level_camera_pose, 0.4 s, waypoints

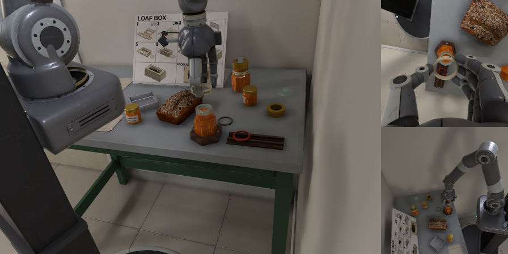R -13 385 778, 0 100 0, 19 0 98, 55, tips 0 -37 176, 30 30 177, 0 41 179, -30 30 177. Base. Camera 568, -6 56 83, 99 11 0
R497596444500600500519500598055t500500500i500500500m500500500r500500500 B500500500

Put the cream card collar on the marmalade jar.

R497607445500600500519500598041t500509498m500488498
